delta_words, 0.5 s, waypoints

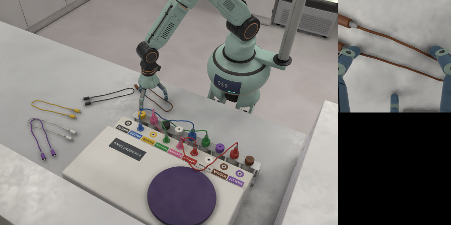R -82 1011 1121, 0 100 0, 56 0 -83, 134, tips 0 -75 147, 66 38 147, -65 37 147. Base. Camera 1027, 1 70 71, 100 -1 0

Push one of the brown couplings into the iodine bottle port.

R left 19 near 7 tipaway 0 open 1t500500500i499500500m500500500 B500500500
